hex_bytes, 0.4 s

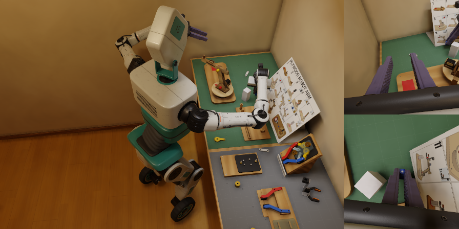R 460 1350 1260, 10 93 36, 96 0 -27, 11. L 152 1124 1542, 91 42 -2, -2 0 -100, 40. Base. Camera 1407, -4 77 63, 100 5 0

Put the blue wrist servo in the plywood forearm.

8148007CB800800800FF7800800800800800800AF6800800800
